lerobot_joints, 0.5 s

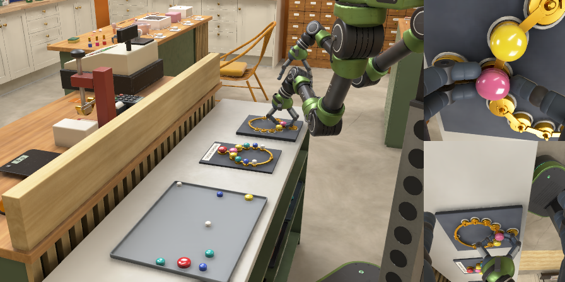R joints 9 42 77 35 -93 153, 700 -231 992, -14 22 -97, -84 -54 0, 126, tips 0 -75 146, 12 74 147, -12 74 147. L joints -32 23 85 -31 -89 -123, 568 -24 841, -7 -4 -100, 86 50 -8, 27, tips 0 23 128, 12 -21 129, -12 -22 129. Torso joints 595. Base. Camera -712 1380 1608, 72 -57 -41, -62 -79 0
{"right_j1.pos": 9.3, "right_j2.pos": 41.6, "right_j3.pos": 76.7, "right_j4.pos": 35.4, "right_j5.pos": -92.7, "right_j6.pos": 153.2, "right_grip.pos": 100, "right_thumb_x.pos": 0.0, "right_thumb_y.pos": -74.9, "right_thumb_z.pos": 145.6, "right_index_x.pos": 11.5, "right_index_y.pos": 73.6, "right_index_z.pos": 146.7, "right_middle_x.pos": -11.5, "right_middle_y.pos": 73.6, "right_middle_z.pos": 146.7, "left_j1.pos": -31.6, "left_j2.pos": 22.5, "left_j3.pos": 84.8, "left_j4.pos": -30.7, "left_j5.pos": -89.0, "left_j6.pos": -122.8, "left_grip.pos": 22, "left_thumb_x.pos": 0.0, "left_thumb_y.pos": 22.9, "left_thumb_z.pos": 128.2, "left_index_x.pos": 11.5, "left_index_y.pos": -20.6, "left_index_z.pos": 128.6, "left_middle_x.pos": -11.5, "left_middle_y.pos": -22.5, "left_middle_z.pos": 129.3, "t1.pos": 594.5, "forward.pos": 0.0, "left.pos": 0.0, "turn_left.pos": 0.0}

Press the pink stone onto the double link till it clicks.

{"right_j1.pos": 9.3, "right_j2.pos": 41.5, "right_j3.pos": 76.7, "right_j4.pos": 35.4, "right_j5.pos": -92.7, "right_j6.pos": 153.2, "right_grip.pos": 100, "right_thumb_x.pos": 0.0, "right_thumb_y.pos": -74.8, "right_thumb_z.pos": 145.6, "right_index_x.pos": 11.5, "right_index_y.pos": 73.6, "right_index_z.pos": 146.8, "right_middle_x.pos": -11.5, "right_middle_y.pos": 73.6, "right_middle_z.pos": 146.8, "left_j1.pos": -32.7, "left_j2.pos": 22.2, "left_j3.pos": 88.2, "left_j4.pos": -33.3, "left_j5.pos": -90.9, "left_j6.pos": -123.6, "left_grip.pos": 24, "left_thumb_x.pos": 0.0, "left_thumb_y.pos": 23.9, "left_thumb_z.pos": 129.2, "left_index_x.pos": 11.5, "left_index_y.pos": -22.7, "left_index_z.pos": 129.4, "left_middle_x.pos": -11.5, "left_middle_y.pos": -23.8, "left_middle_z.pos": 130.3, "t1.pos": 594.6, "forward.pos": 0.0, "left.pos": 0.0, "turn_left.pos": 0.0}
